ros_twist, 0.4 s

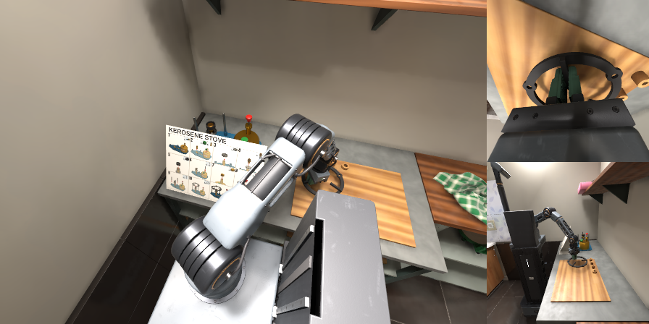R -203 -463 69, 0 0 -100, 49 -87 0, 8. Base. Head -75 52. Camera -41 94 836, 16 -59 -79, -97 -26 0

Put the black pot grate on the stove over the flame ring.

twist: {linear: {x: -0.001, y: 0.000, z: 0.003}, angular: {x: 0.00, y: 0.00, z: 0.00}}
gripper: {position: 0.000}
cmd_vel: {linear: {x: 0.000, y: 0.000}, angular: {z: 0.000}}
head: {pan: 0.00, tilt: 0.00}
